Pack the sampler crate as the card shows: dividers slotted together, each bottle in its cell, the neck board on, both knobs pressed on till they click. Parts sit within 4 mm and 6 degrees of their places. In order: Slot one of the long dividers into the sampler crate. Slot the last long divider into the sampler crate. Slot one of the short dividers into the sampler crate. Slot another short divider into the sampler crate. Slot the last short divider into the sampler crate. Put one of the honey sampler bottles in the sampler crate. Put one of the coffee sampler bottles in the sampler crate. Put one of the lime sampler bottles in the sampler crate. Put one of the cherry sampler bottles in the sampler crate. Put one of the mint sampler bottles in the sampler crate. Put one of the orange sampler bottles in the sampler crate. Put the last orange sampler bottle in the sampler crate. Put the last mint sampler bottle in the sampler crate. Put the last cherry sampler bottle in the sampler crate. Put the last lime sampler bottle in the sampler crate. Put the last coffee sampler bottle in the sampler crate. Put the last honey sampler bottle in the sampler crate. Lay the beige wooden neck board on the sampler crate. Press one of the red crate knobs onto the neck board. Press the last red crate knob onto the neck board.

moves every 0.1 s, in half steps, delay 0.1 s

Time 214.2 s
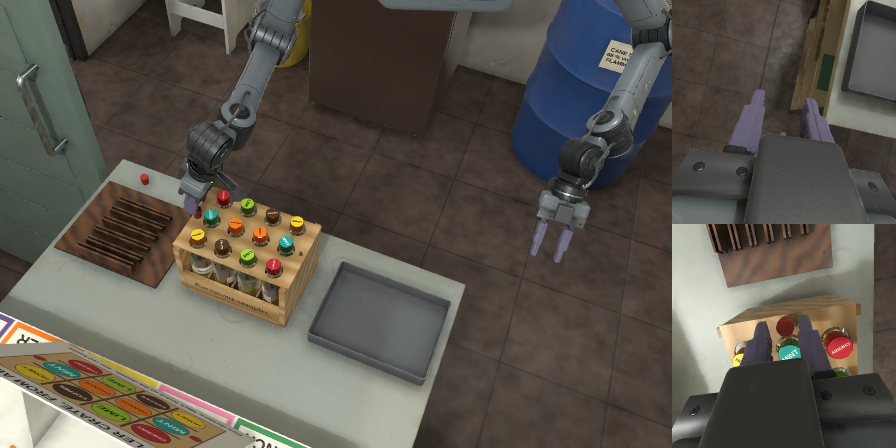C552 R440764467474596510538500593030e479715547 L628764439482581445405501532039e688693539

R439512576498516496500
R436522579495520494500
R434526579498520496500
R436526581498520496500
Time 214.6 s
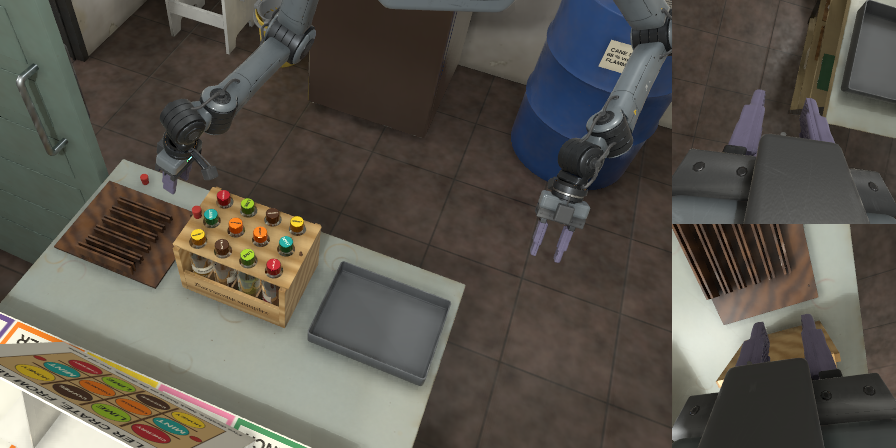C552 R425768486479597511551501586036e491717551 L629764439482582445405501532039e688693539

R434528583498518498500
R436530581498516498500
R437534577498518496500
R439538574498518496500
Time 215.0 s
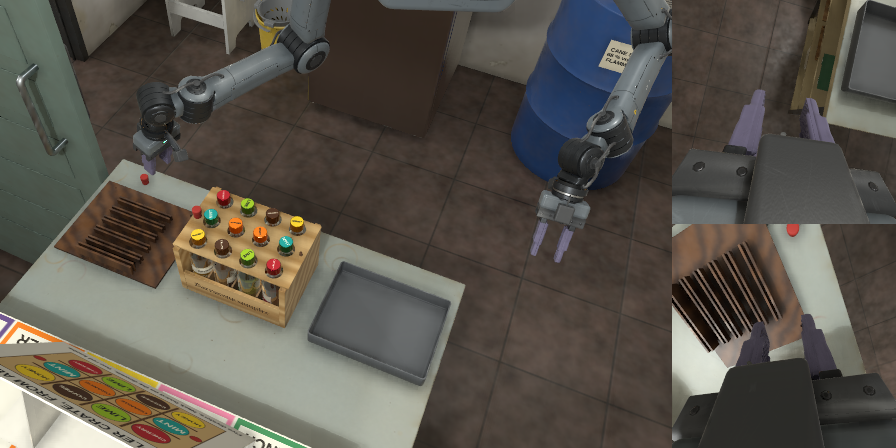C552 R411775504484598512562501578036e496719544 L628764439482582445405501532039e688693539

R441548572498520498500
R443558568498522496500
R452570557498520496500
R458580546498516498500
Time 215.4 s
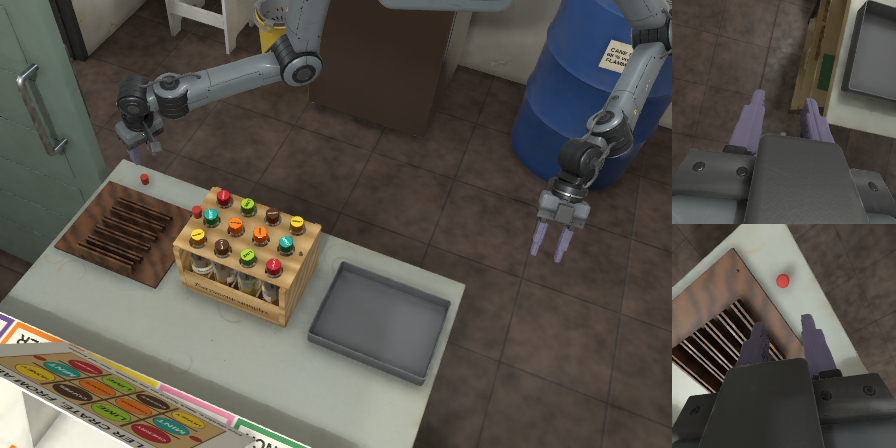C552 R400785518489599512573500569036e493720536 L628764439482582445405501532039e688693539

R475578529498512498500
R487564511498510500500
R494536501
hold
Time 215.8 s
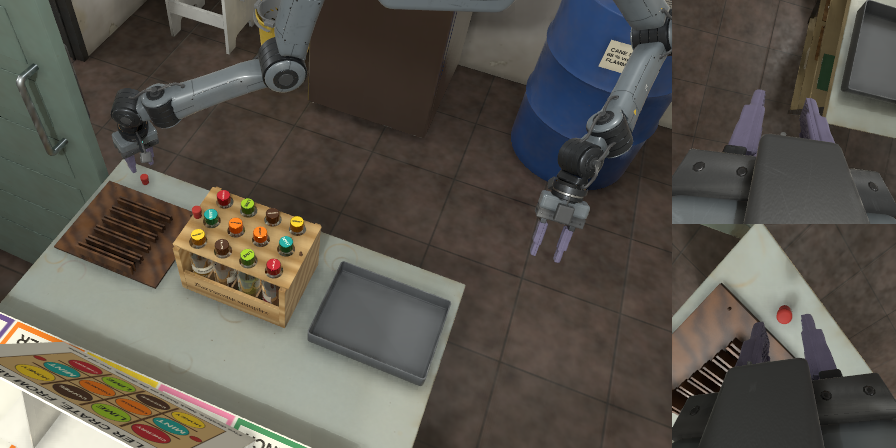C552 R395801523491599511578500562036e485719530 L628764439482582445405501532039e688693539

R498500500500500500500
R500500500
R500504500
R502520498
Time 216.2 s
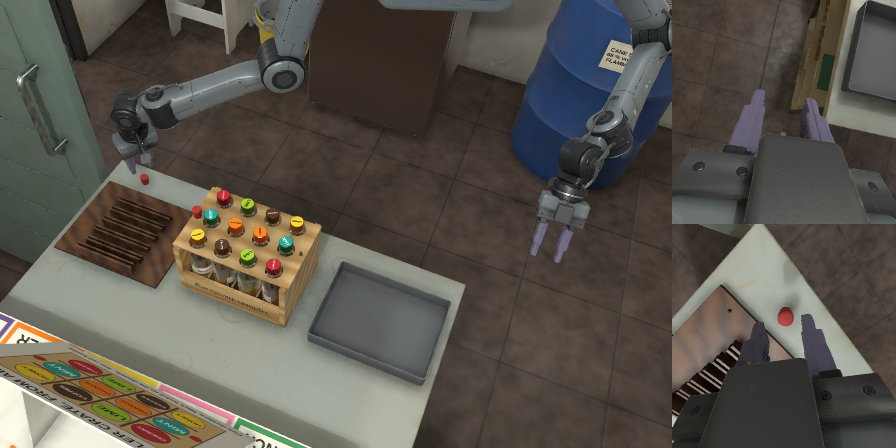C552 R395801523491599511578500562036e485719529 L628764439482582445405501532039e688693539

R502536498e488498501
R502540498e484498500
R500536500
R500534498500500500500
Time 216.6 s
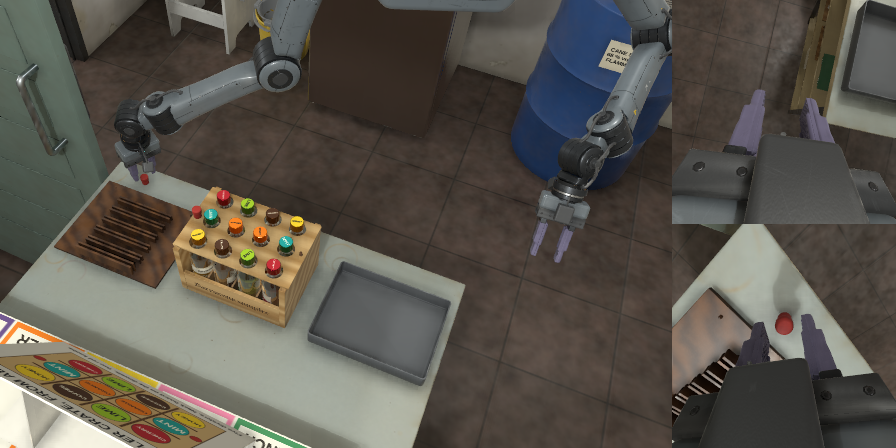C552 R395809523491599511578500562036e483718529 L628764439482582445405501532039e688694539

R500530498
R500518500
R500506500
hold
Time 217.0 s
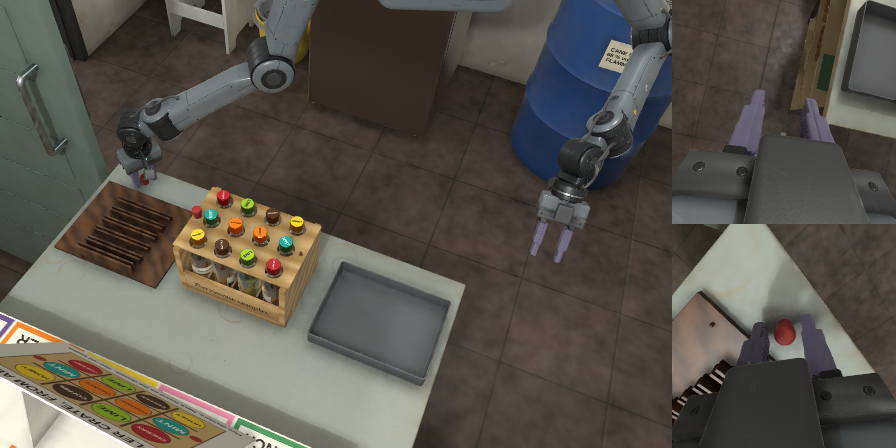C552 R395814523491599511578500562036e479717528 L628764439482582445405501532039e688693539

R500498500500500500474
hold
hold
R500502500
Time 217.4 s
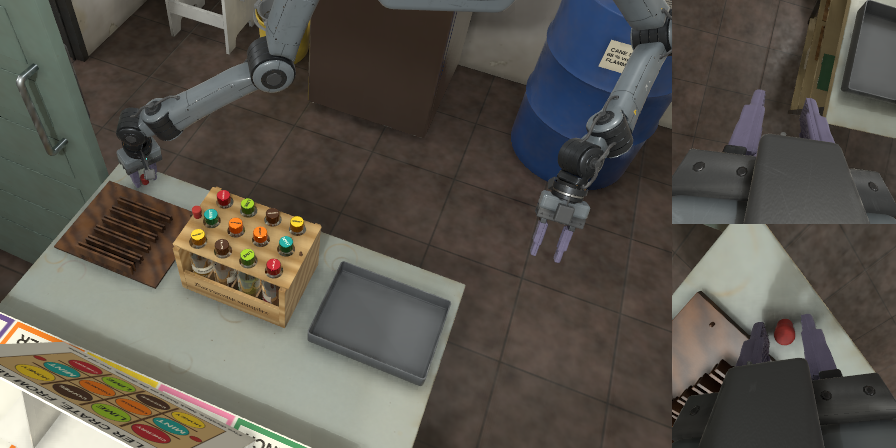C552 R395814523491599511579500562035e479718528 L628764439482582445405501532039e688694539

hold
hold
R500496500
R500474500
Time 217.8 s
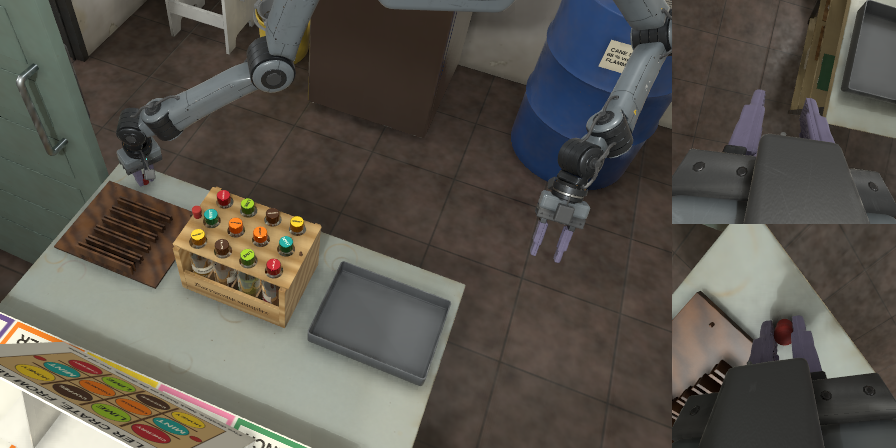C552 R395814523491599511579500562019e479717528 L628764439482582445405501532039e688693539

R500448500500498500500
R504424498500494500500
R507408493500490500500
R515402488500486500500
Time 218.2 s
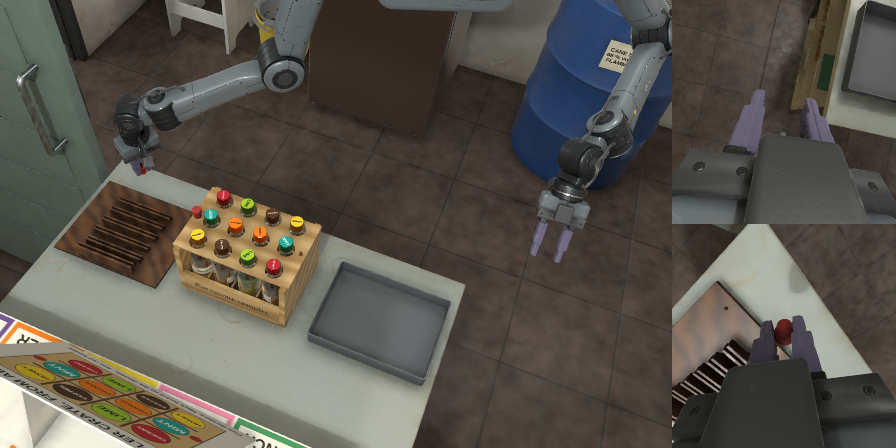C552 R396798522490599511576500565019e487719531 L628764439482582445405501532039e688694539

R526402479502484498500
R539406470502484498500
R550416461500482498500
R564432453500482498500
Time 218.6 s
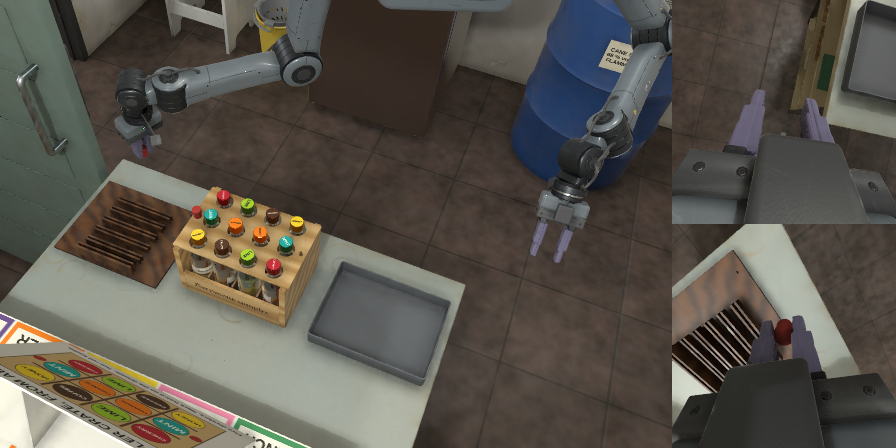C552 R403779517489599510568500573019e494720536 L628764439482582445405501532039e688694539

R571446447500484500500
R576460440500484500500
R582470435500486498500
R584480433500486498500
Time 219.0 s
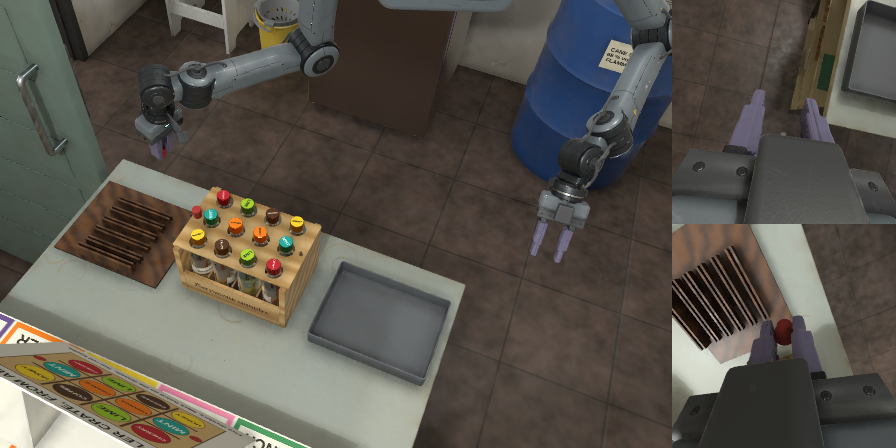C552 R419768505488599509558500581019e502720545 L628764439482582445405501532039e688694539

R584486433500486498500
R586488433500488498500e507494527
R586488433498488500500e498494524
R586490433498486498500
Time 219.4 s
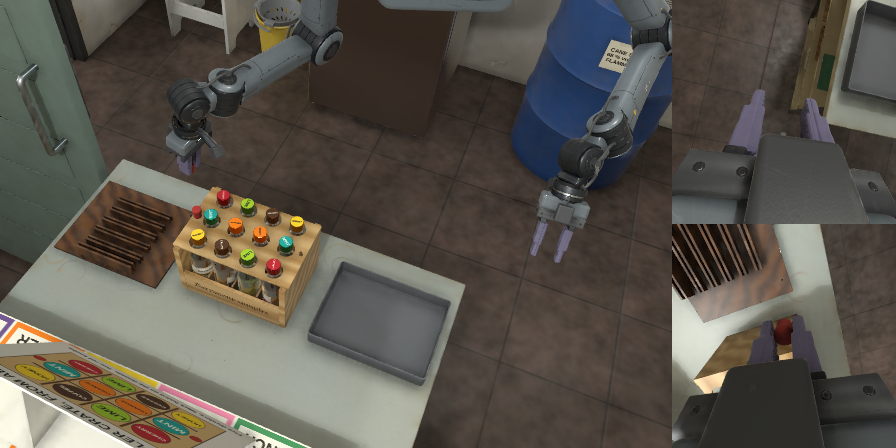C552 R437764490487599508550500586019e504718553 L628764439482582445405501532039e688694539

R586492435500486498500
R586492433500486500500
R586492435500486498500
R586490433500488498500
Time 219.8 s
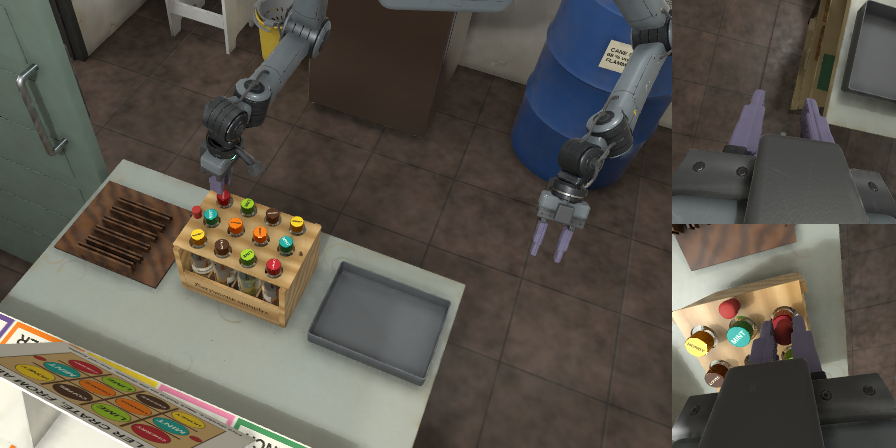C552 R456763476486599507541500591019e498717556 L628764439482582445405501532039e688694539

R587488431500488498500
R586488433500486498500
R586490433500486500500
R586492433500484500500
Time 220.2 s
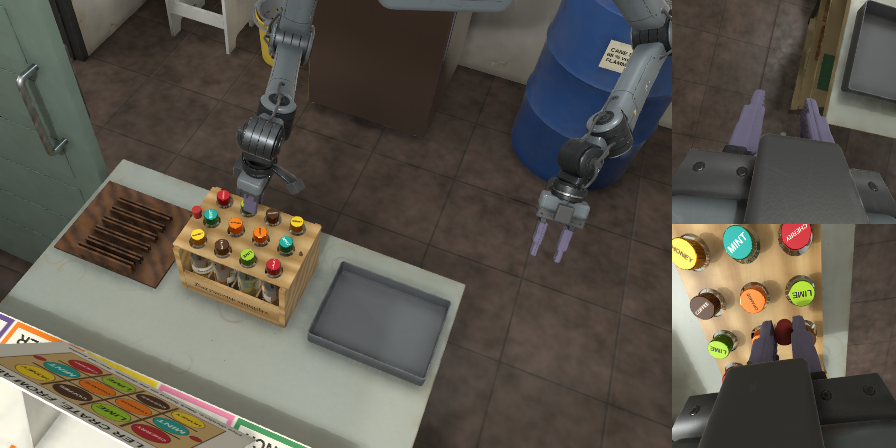C552 R478760459486599505530500595019e488718546 L629764439482582445405501532039e688694539

R584494433500482498500
R580498436500484498500
R574502440500488500500
R554510458
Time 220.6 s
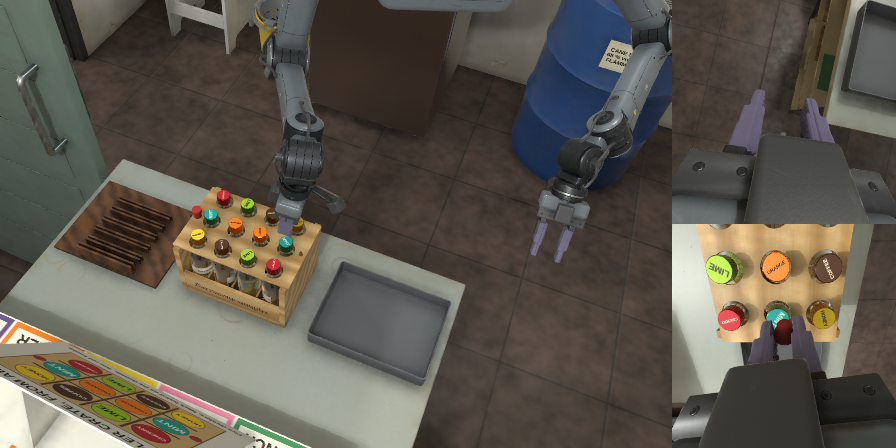C552 R493759447485599504520499598019e487719535 L628764439482582445405501532039e688694539

R532518477498496498500
R513524491
R504524498
R500514500
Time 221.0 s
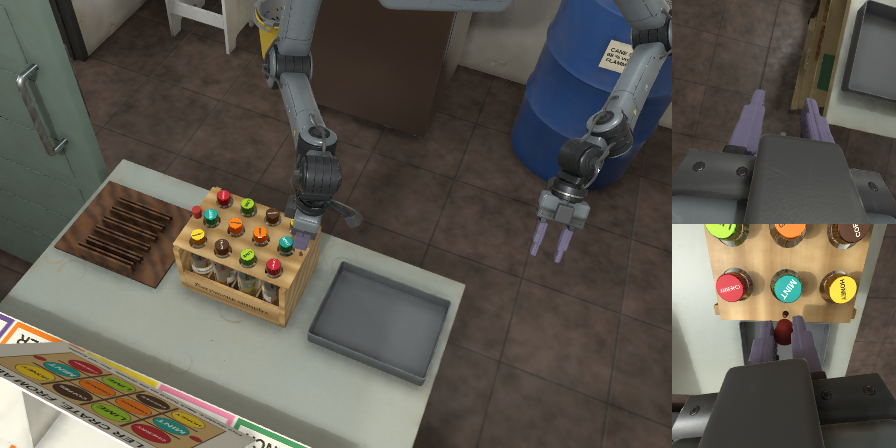C552 R500763442486599503517500599019e489720529 L628764439482582445405501532039e688694539

hold
hold
R500512500
R500522500
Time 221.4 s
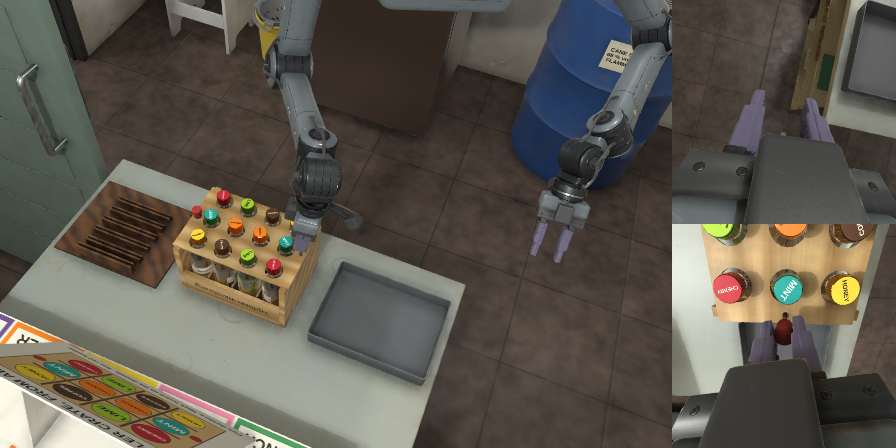C552 R500765442486599502517500599019e489720529 L628764439482582445405501532039e688694539

R502522500
R500518500
R500516500
R500518500
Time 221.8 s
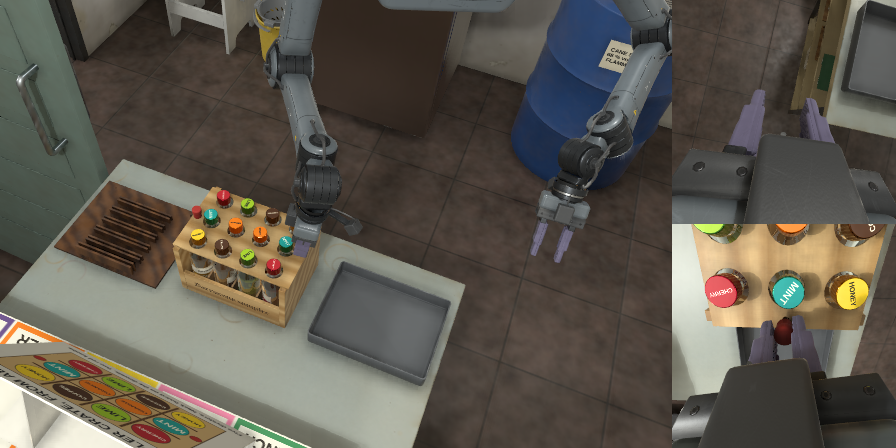C552 R500769442486599503517500599019e490720529 L628764439482582445405501532039e688694539

R500518498
R502518500
R502510500
hold
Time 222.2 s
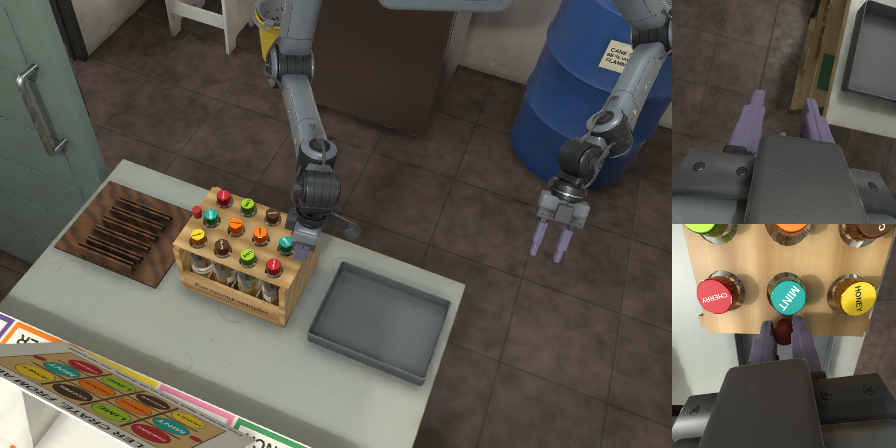C552 R499772442486599503517500598019e490720529 L628764439482582445405501532039e688694539

hold
R502502500500500500509
R502500500
hold
R502498498500500500509
R504498498500500500509
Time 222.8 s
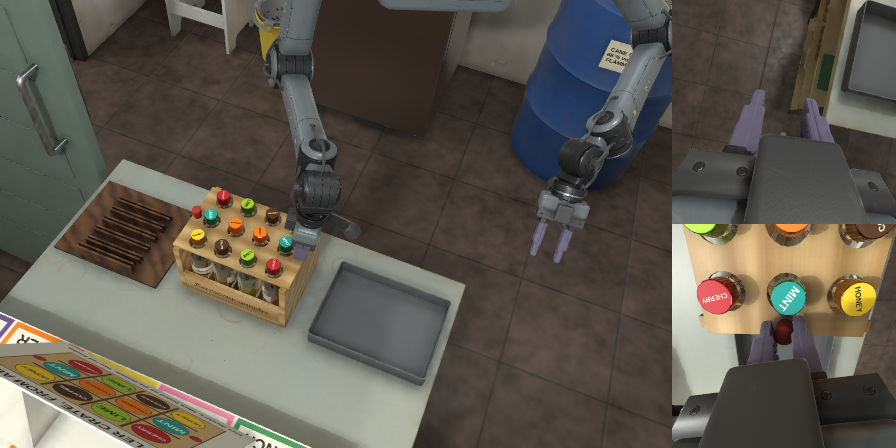C552 R499772442485599503517500599020e489720529 L628764439482582445405501532039e688694539

hold
R502496498500500498509
R502492498
R502488498
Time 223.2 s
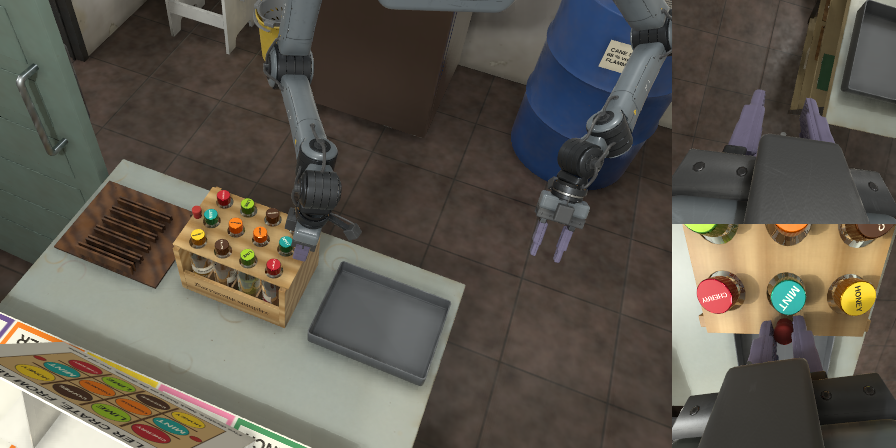C552 R500772442486599503517499599020e490720529 L628764439482582445405501532039e688694539

R500488498498500500509
hold
hold
hold
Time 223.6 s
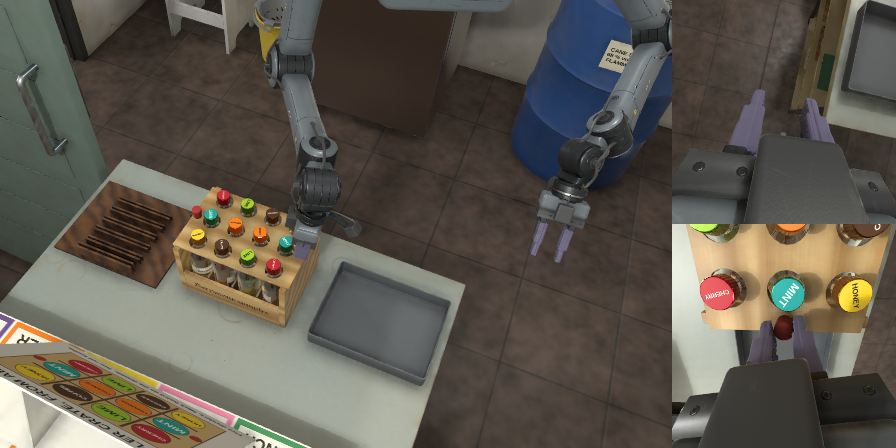C552 R500771442486599502517500599021e490720529 L629764439482582445405501532039e688694539

R500498498500500500514
R500498498500500500509
R500496502
R500478502
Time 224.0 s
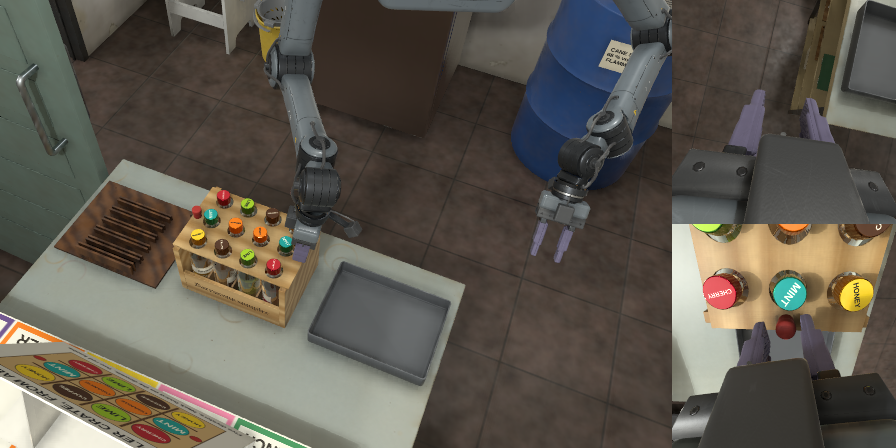C552 R500770442486599502517500599035e490720529 L628764439482582445405501532039e688694539

R500456500
R499438494500500500505
R499432490e502500478
R500440480e505498467
